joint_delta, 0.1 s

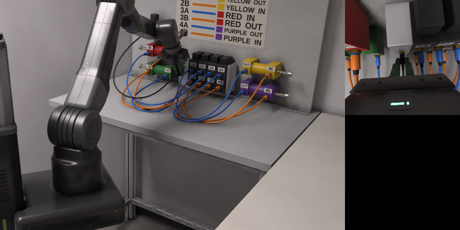R joints -48 46 60 -10 46 20, 605 470 95, 40 26 -88, 55 -83 1, 12. Torso joints 366. Base. Camera -150 -1105 565, 39 85 -36, 91 -41 4

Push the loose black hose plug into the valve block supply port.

R501506494496486501488 B500500500
